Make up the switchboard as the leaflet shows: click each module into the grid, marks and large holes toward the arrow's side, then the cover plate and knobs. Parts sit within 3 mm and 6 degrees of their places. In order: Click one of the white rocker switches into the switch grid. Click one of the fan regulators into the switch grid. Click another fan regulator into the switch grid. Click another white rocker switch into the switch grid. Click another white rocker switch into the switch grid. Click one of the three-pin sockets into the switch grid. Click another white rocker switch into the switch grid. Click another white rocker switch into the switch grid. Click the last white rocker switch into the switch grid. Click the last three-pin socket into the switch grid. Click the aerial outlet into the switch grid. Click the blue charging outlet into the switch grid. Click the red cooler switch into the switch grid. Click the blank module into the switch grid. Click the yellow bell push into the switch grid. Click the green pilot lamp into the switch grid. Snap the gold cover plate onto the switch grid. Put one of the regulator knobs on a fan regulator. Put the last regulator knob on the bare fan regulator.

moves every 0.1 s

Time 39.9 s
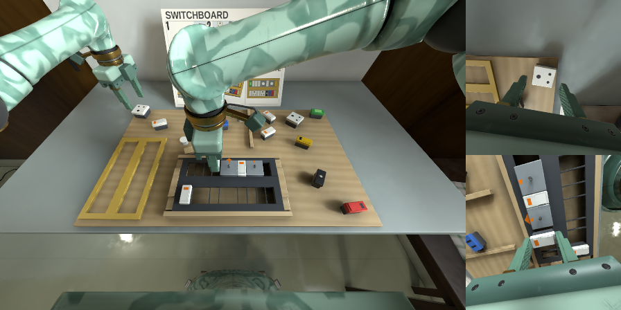C555 R487580299500600500500500400044e557507295 L414584362500600499519501598060e399535291 E500554

L500501502501499500500
hold
L501500499
hold
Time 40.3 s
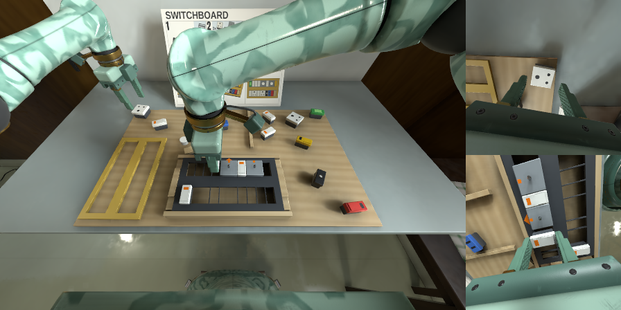C555 R487581299500600500500500400044e557507296 L414585362500600500519500598060e400535291 E500554

hold
R500501499 L500502499500499500500
R500504498 L500506499500498500500
R500507498 L500511499500498500500
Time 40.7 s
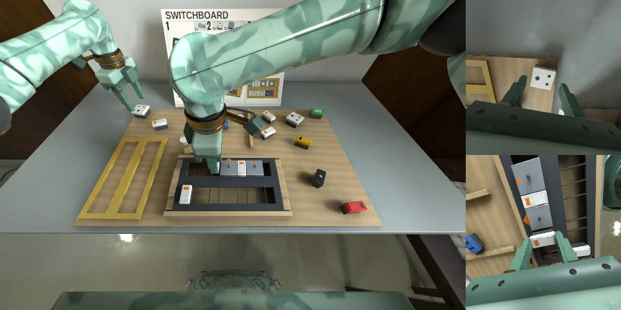C555 R487582299500600500500500400044e556508296 L414587362500600500517500599060e399536291 E500554

R501509499 L500513498500498500500
R501510499 L500511499
R500510499 L500509499
R500510499 L501507499
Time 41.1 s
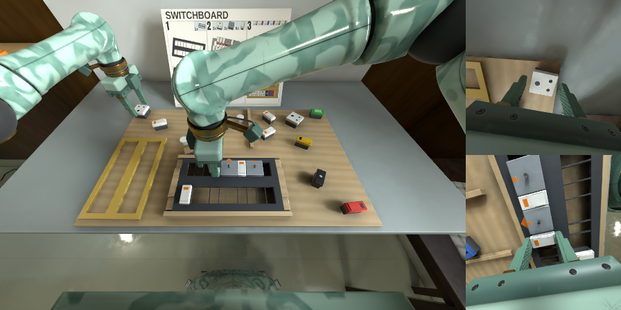C555 R487586299500600500500500400044e556510297 L414592361500600500515500599060e399539290 E500554

R500510500 L500504499
R500509500
R500509499
R500509499 L500500500
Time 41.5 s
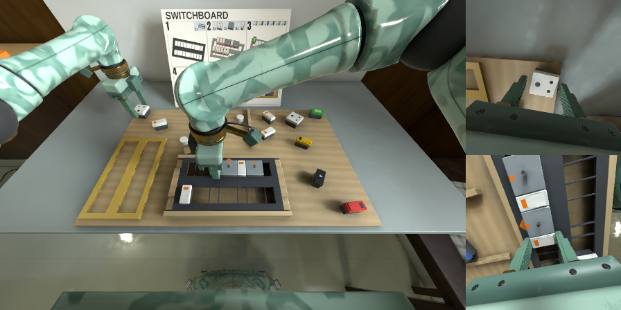C555 R487589299500600500500500400044e556512298 L414593361500600500515500599060e399539290 E500554

R500507499
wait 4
L500499501
hold
hold
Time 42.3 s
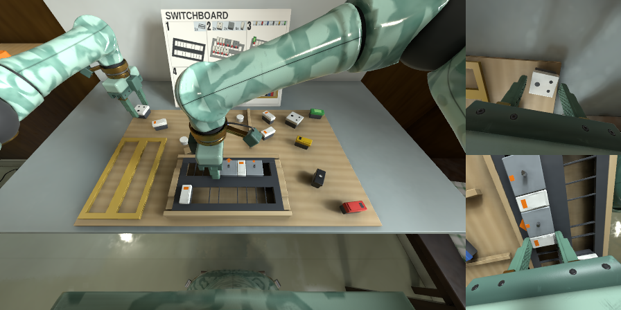C555 R487589299500600500500500400044e556512298 L414592362500600500515500599060e399539291 E500554

hold
R500504500
R500500499
hold
R500500499500500500514 L500499500500500500475
R500500499500500500510
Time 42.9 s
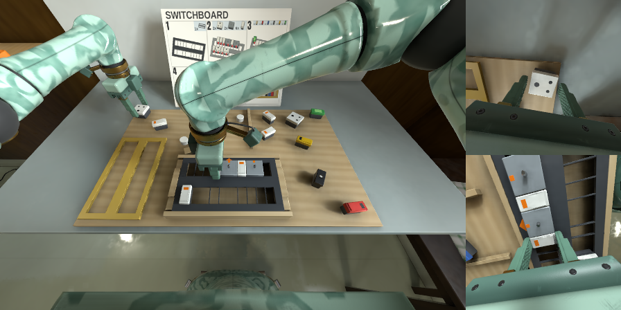C555 R487589299500600500500500400049e556512297 L414592362500600500515500599044e399539291 E500554

hold
R500499500 L500500499
R501498500 L500499499
R503493502500496500500 L501492497500502500500
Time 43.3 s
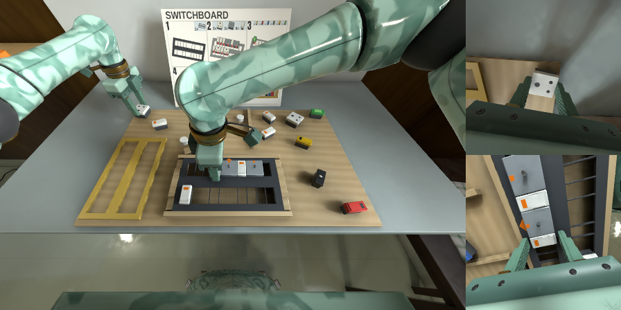C555 R487589299500600500500500400054e556512297 L414592362500600500515500599044e399539291 E500554

R505488505500491500500 L504485494500506500500
R510487509500484500500 L511480485500514500500
R515488513500476500506 L518479477500523500500
R519490516500470500500 L523481471500530500500
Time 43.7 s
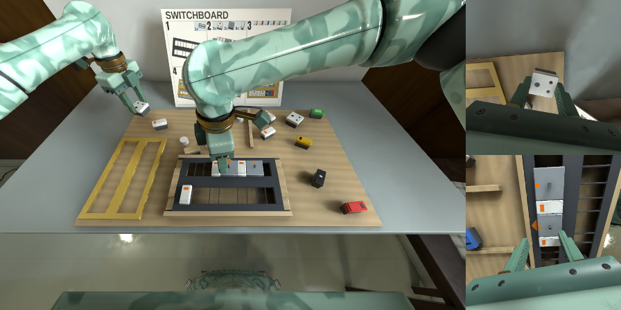C555 R491584303500600500524500403060e562513298 L418585356500600501536499593044e394537287 E500554

R522491518500466500500 L526484467499534500500
R523493519500465500500 L528488465499536500500
R522494520500465500500 L528491465499537500500
R522496520500464499500 L528493465499537500500
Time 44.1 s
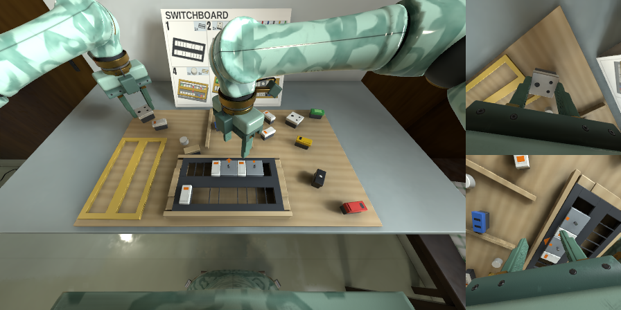C555 R501581312499600500569500428060e572519298 L430579342500600501578500562044e388536283 E500554

R522497519500464499500 L527494465499536500500
R522497519500465500500 L528495465499536500500
R523497520500464500500 L528496465499536500500
R522499520500464500500 L528498466499536500500
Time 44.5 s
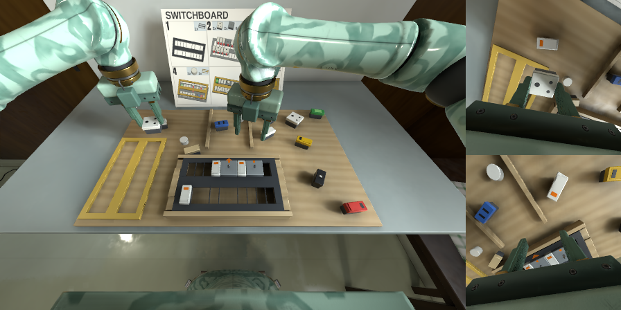C555 R511579321500600499597500475060e579527298 L442577327500600501599500512044e387537282 E500554

R521500520501465500500 L527498466499536500500
R521501519501465500500 L527498465499536500500
R522502518500466500500 L528499465499536500500
R520504517500470500500 L528500465499536500500
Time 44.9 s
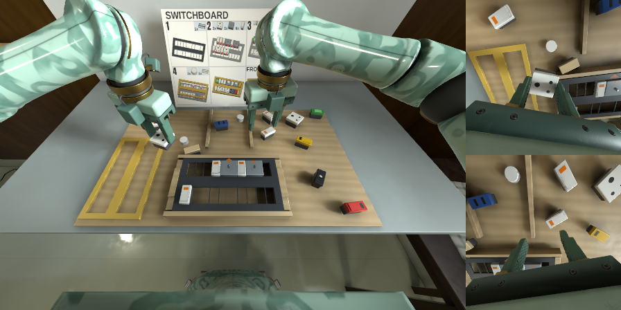C555 R521580330500600500596500528060e584534297 L454577312500600501591501459044e389539284 E500554

R516506515501474500500 L528501465499536500500
R511508510501481500500 L528501465499536500500
R507508505500489500500 L527501466499536500500
R504504502500495500500 L527503465499537500500
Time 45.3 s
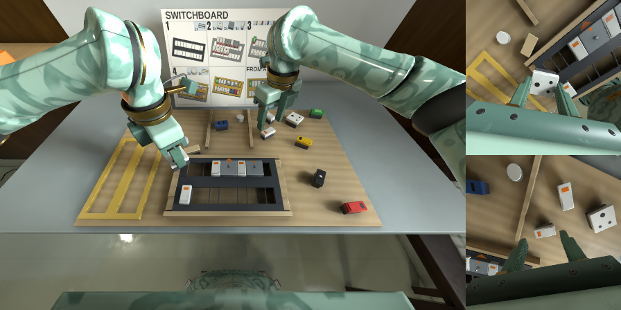C555 R526583335500600500583500555060e586540296 L466577297500600501556501417044e396541289 E500554

R501501500 L527504466499536500500
L524504470499531500500
L520505474500526499500
L514506482500518499500e515503506
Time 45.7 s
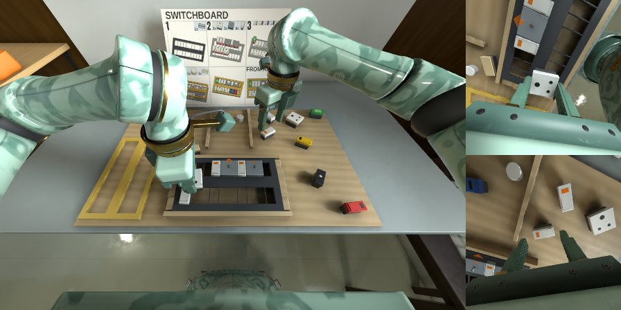C555 R526584335500600500583500556060e586541296 L476579284500600500510500401044e408544294 E500554

L509506489500511500500e509501503
L504504494500506500500e505502501
hold
hold
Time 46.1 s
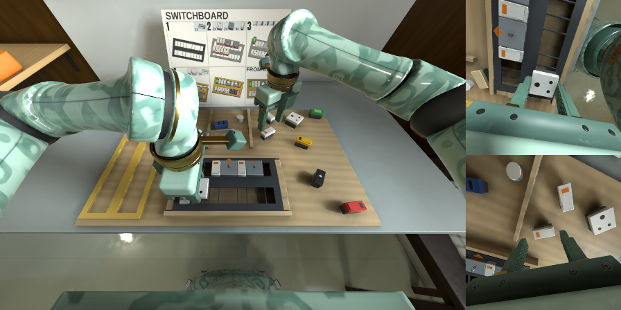C555 R526584335500600500583500556060e586541296 L479582281500600500499500400044e410545296 E500554

hold
R500502500 L500501499
R500506500500501500500 L500504499
R500511500 L500507499
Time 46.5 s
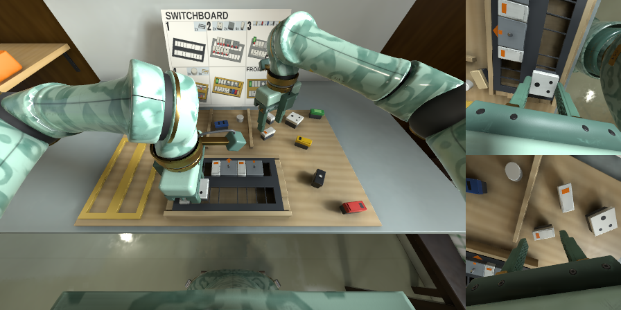C555 R526585335500600500583500556060e586542296 L479583281500600500500500400044e410546295 E500554

R500513499500501500500 L500509499
R500511499 L500510499
R500509500 L500510499
R500507499 L500510499
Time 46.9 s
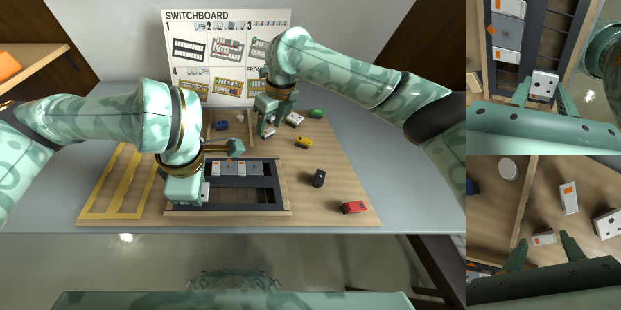C555 R526590335500600500584500555060e586545296 L479587281500600500500500400044e410550295 E500554

R500504499 L501510500
L501508500
L501507500
L501506500
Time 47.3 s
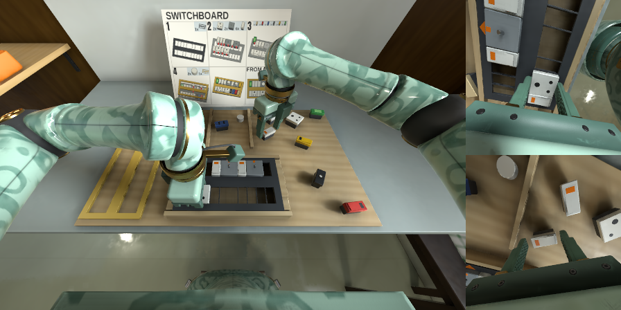C555 R526592335500600500584500555060e586546296 L479590281500600500500500400044e410553294 E500554

L501507500500500500500
hold
hold
hold
R501500501
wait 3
L501503500
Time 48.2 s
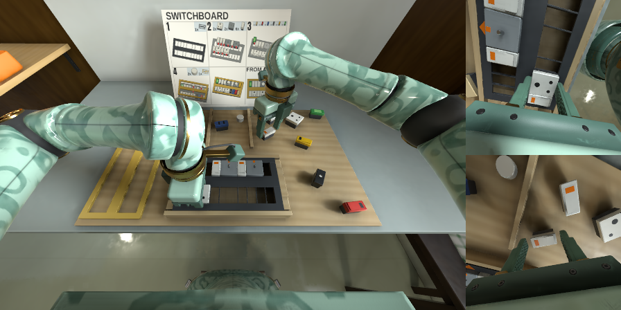C555 R526592335500600500584500555060e586546296 L479590281500600500500500400044e410553294 E500554

L501500500
L501499500
R500499500501501500475 L501499500500500500515
L501499500500500500510
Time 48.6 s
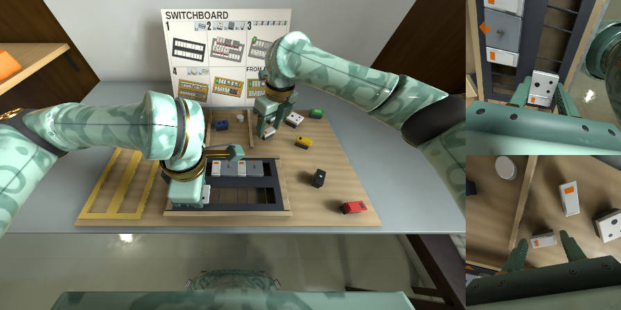C555 R526592335500600500584500554060e586546296 L479590281499600500500500400055e410552294 E500554

R501500500500500500500
R500500499
L499499500
L497494503500496500500
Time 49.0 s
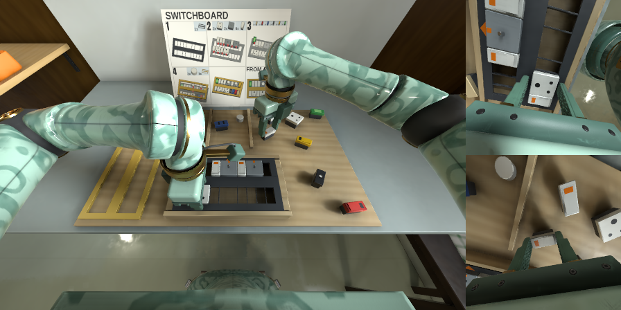C555 R526592335500600500584500554044e586546296 L479590281500600500500500400054e410552294 E500554

L494489509500492500500
L488487519500484499500
R500498500 L481489527500476499506
R498492498500503499500 L476490534500470500500e475490489
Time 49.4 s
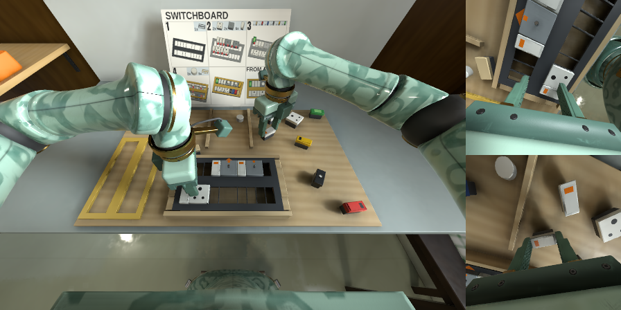C555 R526591335500600500584500554044e586546296 L473585289500600500524499403054e403547292 E500554

R495486495500507500500 L474492538500466501500
R489482491500515500500 L473494540501465501500
R483481486500523500500 L472496540501465500500
R478483482500529500500 L471497541501464500500
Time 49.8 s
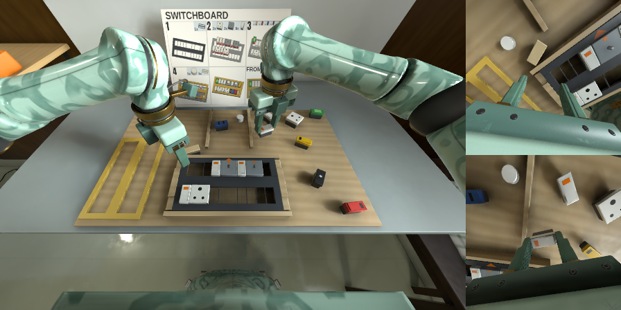C555 R522584331500600501594500534044e585539297 L462583306500600499569499428060e393543287 E500554

R475486480500533500500 L472498541501464500500
R475489479500535500500 L473499541501464500500
R475492479500536500500 L473499541500465500500
R474493479500536500500 L472500541500465500500
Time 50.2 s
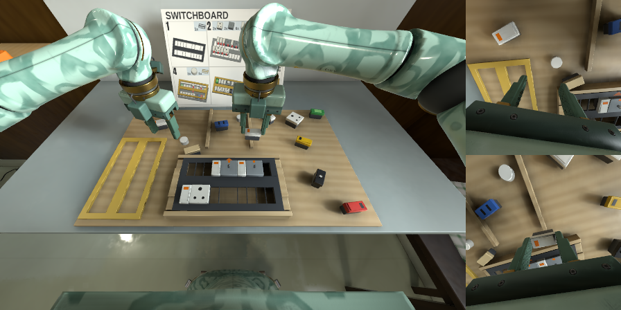C555 R511580323500600501599500483044e579528298 L449582325501600499597499475060e390540285 E500554

R474494479500536500500 L472501540501465501500
R474495479500536501500 L476503536501468501500
R475496479500535501500 L481504529501474501500
R475498479500535500500 L486504521501482501500
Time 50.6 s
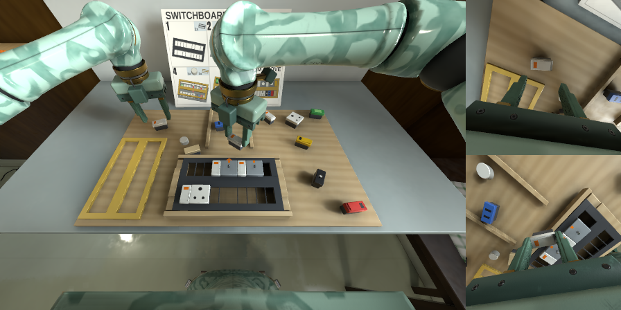C555 R499578313500600501575500434044e570519299 L438583340500600499597500522060e392539286 E500554

R474499479500535500500 L491504514501488500500
R474499479500536501500 L496503506501494500500
R476500480500535501500
R479502481500531500500
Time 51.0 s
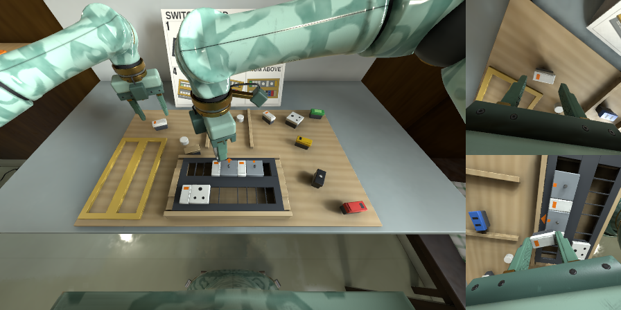C555 R488578304500600501530500405044e559510297 L436585344500600500594500533060e393539286 E500554

R482504484500525500500
R486506489500518501500
R491506493500512501500
R496504497
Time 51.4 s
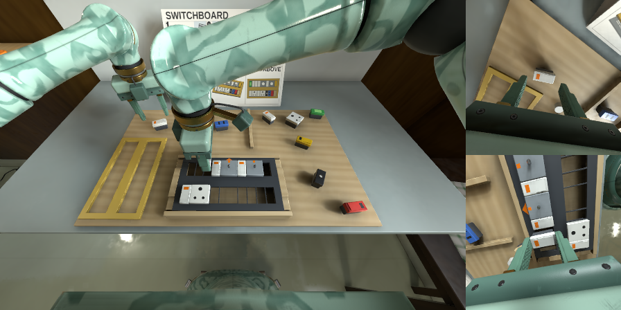C555 R482580299500600500501500400044e551507295 L436585344500600500594500533060e393539286 E500554

R499501499500501500500
hold
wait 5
R501501499 L501503500
R501504499 L501506501
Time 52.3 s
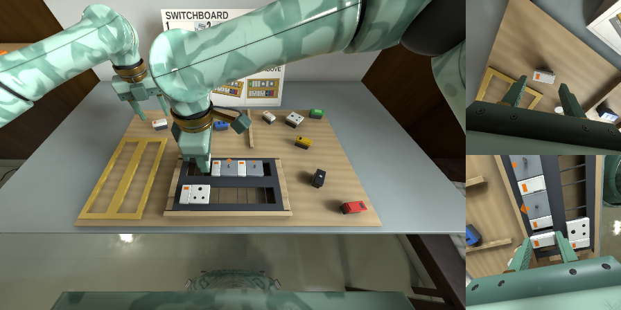C555 R481581299500600500500500400044e551508296 L436585344500600500594500533060e393539287 E500554

R501507499 L500510501
R500509499 L500512501
R500510500 L500512500
R500510500 L500510499
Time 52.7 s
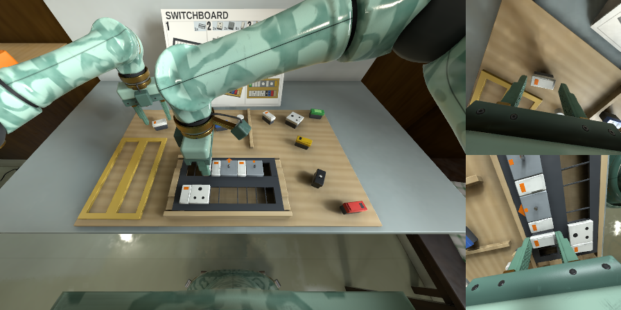C555 R481585299500600500500500400044e551510296 L436590345500600500594500533060e393542287 E500554

R500510499 L500506499
R500510499 L500504500500499500500
R500509499
R500509500
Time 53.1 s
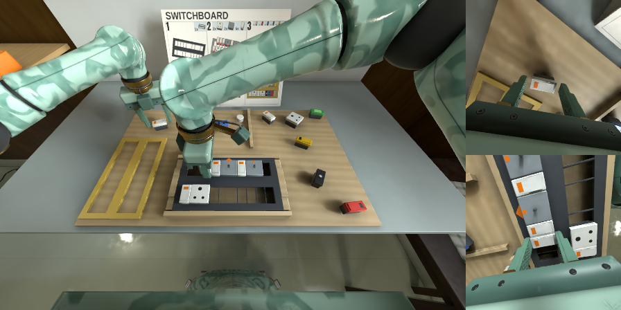C555 R481588299500600500500500400044e550512297 L436593345500600500594500534060e393544287 E500554

R500511500
R500510500
hold
hold
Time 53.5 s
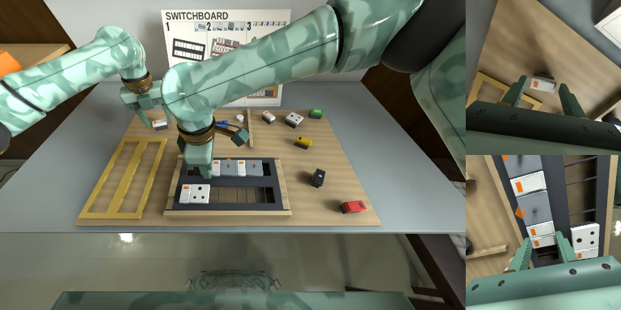C555 R481589300500600500500500400044e550513298 L436593345500600500594500534060e393544287 E500554

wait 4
L500500501
hold
hold
hold
R500504500
R500500500
hold
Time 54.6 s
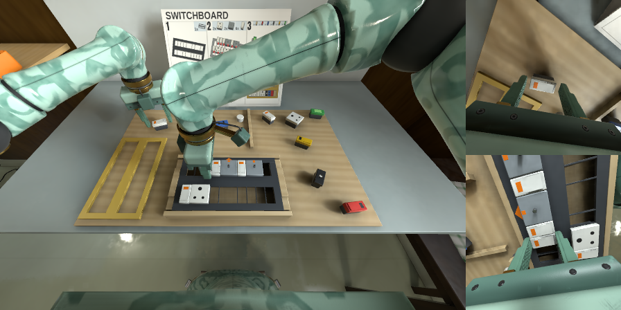C555 R481589299500600500500500400044e550512297 L436593345500600500594500534060e393544287 E500554

R500500499500500500514 L499499500500500500475
R500500499500500500510
L500500499
hold
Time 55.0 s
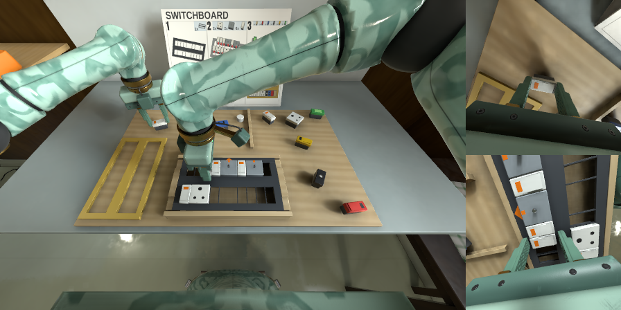C555 R481589299500600500500500400054e550513297 L436593345500600500594500534044e393544286 E500554

R501498500 L501499498501501500500
R503492503500499500500 L504495495501504500500
R506486506500498500500 L508490490500509500500
R514484515500495500500 L515487480499516500500
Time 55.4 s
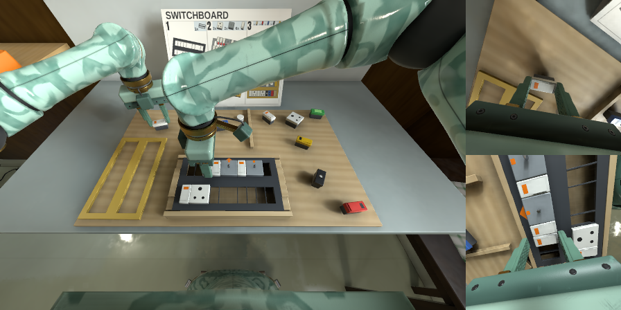C555 R483586301500600500501500400054e552511297 L438591343500600501596500527044e393543286 E500554

R523485525500492500506 L523487471499523500500
R531488534500489500500 L528487465500530500500
R536490540500487500500 L533488459500535500500
R538494542500487500500 L534490457499536500500
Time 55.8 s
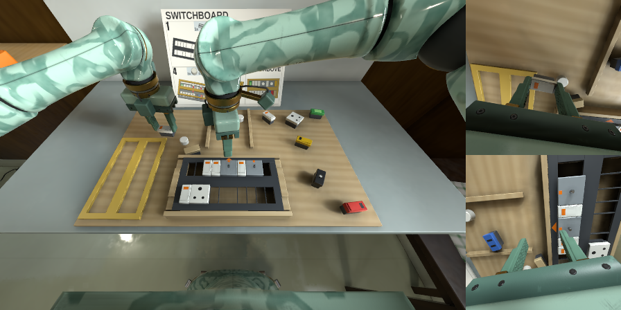C555 R495581315500600500517500402060e565513298 L449585328500600501599500484044e391541285 E500554

R538497543500487500500 L534491457499536500500
R538499543500487499500 L534492457499536500500
R537500543501487499500 L534493458499536501500
R538501543501486500500 L534493457499537500500
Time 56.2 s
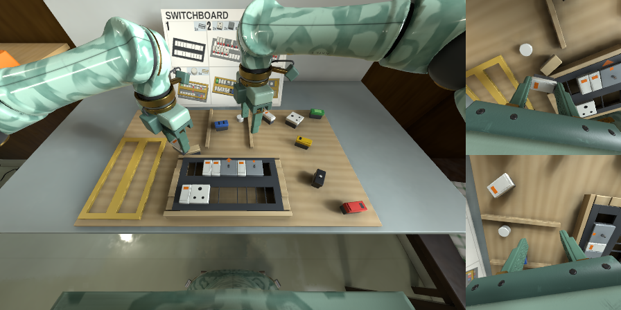C555 R512580334500600500537500407060e574520298 L464582310500600501576501435044e396540289 E500554

R538503542501487500500 L535494456499536500500e525504514
R533505538501488500500 L535496456499536500500
R527506531501490499500 L534498458499536500500
R519506522501493499500 L530499462499532500500
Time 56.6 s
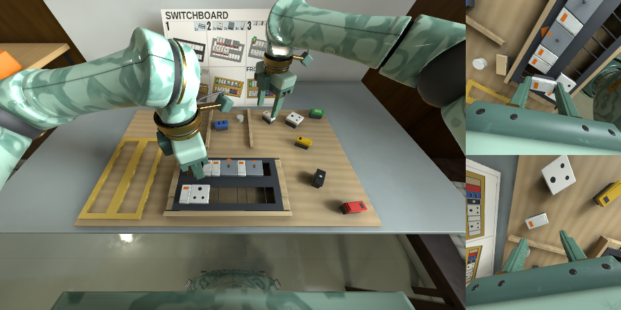C555 R527582351500600499553499415060e577527299 L479580292500600501531501405044e409541295 E500554

R511505514501496500500 L524501468499526500500
R505502507 L517504477500519499500
L511506486500512499500
L506503493
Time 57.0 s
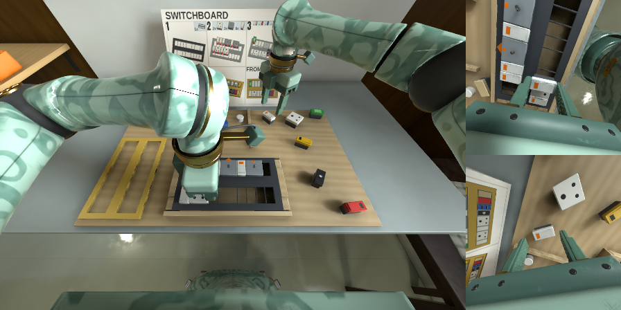C555 R530584355500600500556500417060e576529299 L487581282500600500501500400044e419544298 E500554

L502501497
R500500499 L500500499500500500500
hold
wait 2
R499499499 L500499499
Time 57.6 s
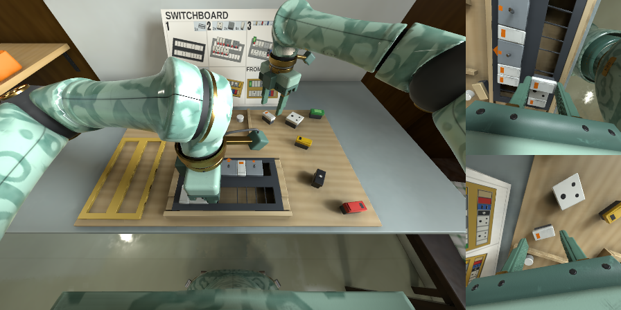C555 R530584354500600500556500417060e577529299 L487582281500600500500500400044e419544298 E500554

hold
hold
hold
R500503499500498500500 L500502499
R500507498500497500500 L500504499
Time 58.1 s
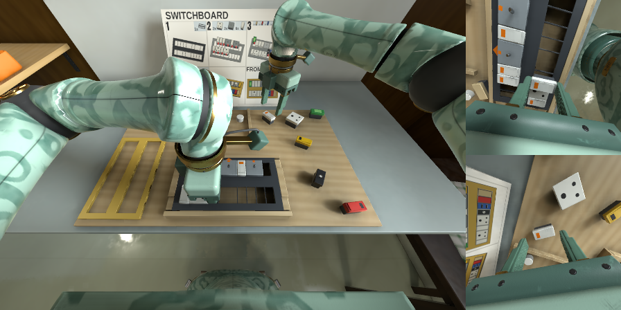C555 R530584354500600500557500418060e576529299 L487582281500600500500500400044e419545298 E500554

R500511498500497500500 L500507500
R500513499500497500500 L500508500
R500512499 L500510500
R500510499 L500510499
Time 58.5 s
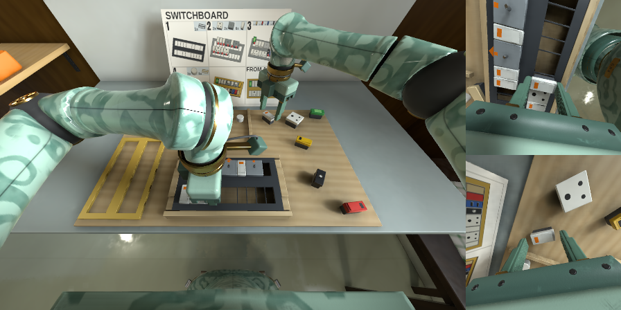C555 R530590354500600500560500420060e577532299 L487586281500600500500500400044e419548298 E500554

R500507500 L500510499
R500504500 L500510499
L500509499
L500508499
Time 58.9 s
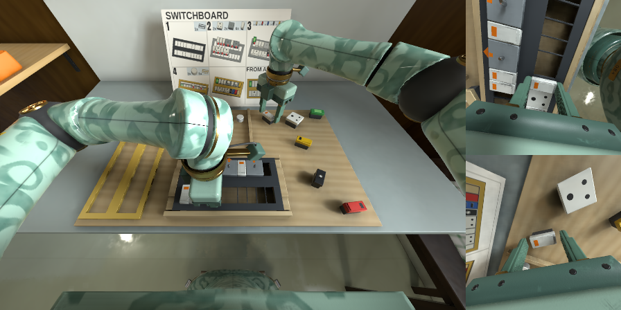C555 R530592354500600500560500420060e577534299 L487589281500600501500501400044e419551297 E500554

L500508499
L500507499
hold
hold
L500503499
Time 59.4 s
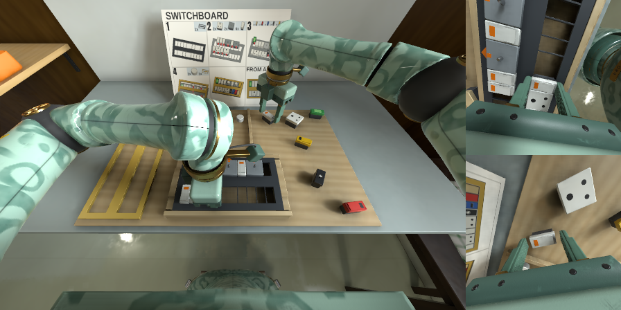C555 R530592354500600500560500420060e577534299 L487590281500600500500500400044e419552297 E500554

L500500499e501504500
Re500496500
R500499499500500500475 L500499499500501500515
L500499499500501500510
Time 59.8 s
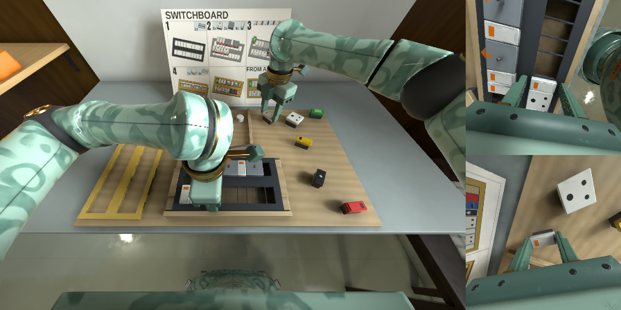C555 R530592354500600500560500420044e577533299 L487590281500600500500500400059e419553297 E500554

L500499500500500500500
hold
R499499499
R496493496500501500500 L497494501500498500500
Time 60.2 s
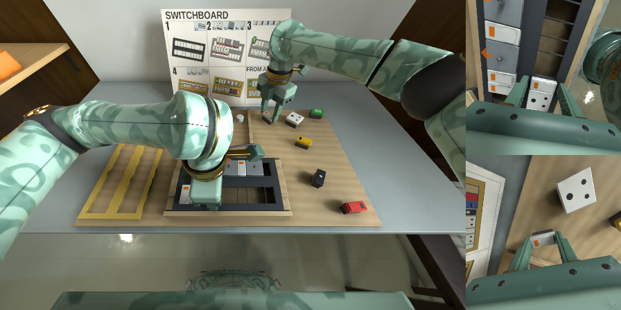C555 R529592354500600500560500420044e577533299 L487590281500600500500500400054e419553297 E500554

R492486491500503500500 L491488503500494500500
R483482482500506500500 L480484507500488500500
R474482473500509500500 L469483511500483500506
R466484465500511500500 L460483515500477500500
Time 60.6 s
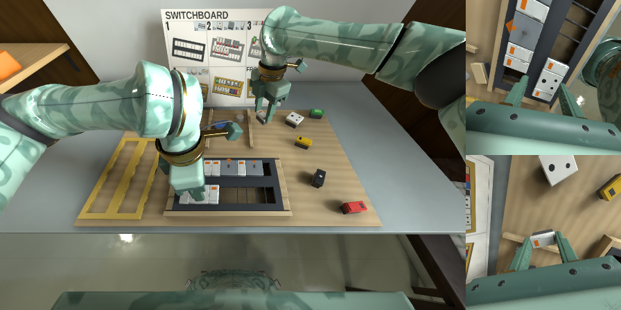C555 R521584345500600501551501414044e577527299 L477583285500600500521500402060e409546295 E500554

R460486459500513500500 L454483519500473500500
R458489457499514500500 L450485520500471500500
R458491457499514500500 L449487520500470501500
R458492457499514500500e475478498 L450488520500470501500
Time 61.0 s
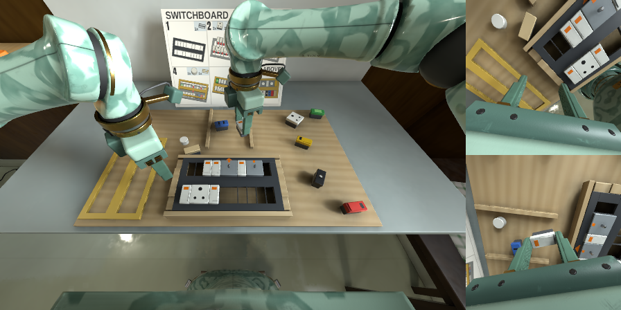C555 R502580326500600501532501405044e570519298 L455577294501600500561500421060e388538282 E500554

R458494456499515500500 L449489520500470501500
R458496457500515500500 L449490520500471501500
R458498457500514500500 L450491520500471501500
R463500462500512501500 L456492518500475501500
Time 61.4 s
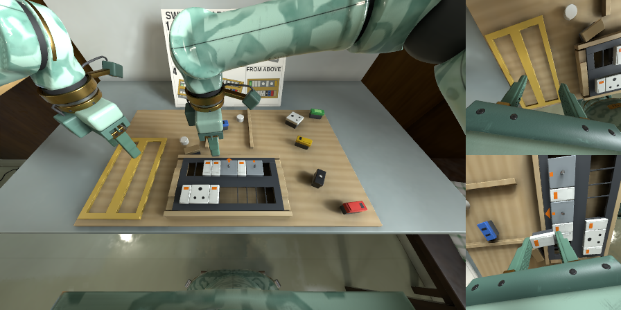C555 R484579308501600501510501401044e556510297 L433573303500600500589499455060e374535268 E500554

R469502468500510501500 L463494515500479501500
R478504477499507501500 L473496511501484501500
R486505486499504500500 L483497507501490500500
R494504493500502500500 L492498503500495500500
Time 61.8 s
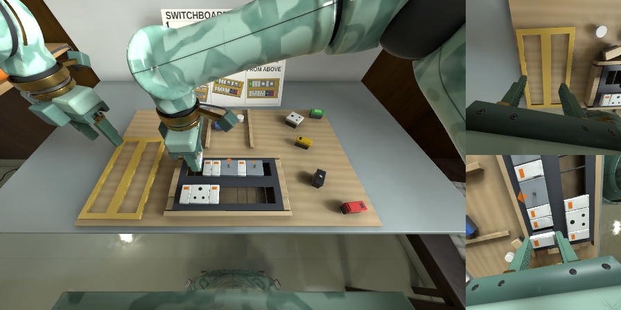C555 R475581299501600500501500400044e546508295 L423571307501600500597499474060e370534261 E500554

L498499501
hold
hold
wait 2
R500502500
